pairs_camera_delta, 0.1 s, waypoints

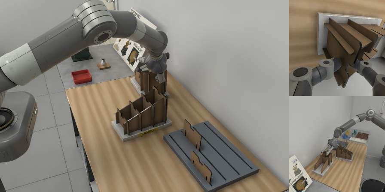R 63 -94 1404, 7 47 88, -43 -78 45, 15, tips 0 -3 171, 30 126 155, 0 35 178, -30 126 156. Camera 825, -1 -84 -55

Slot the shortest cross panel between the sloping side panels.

position x=+4 y=-28 z=-39 grip=+1 thumb thumb_x=+0 thumb_y=+0 thumb_z=+0 index index_x=+0 index_y=+0 index_z=+0 middle middle_x=+0 middle_y=+0 middle_z=+0 ring ring_x=+0 ring_y=-1 ring_z=+1
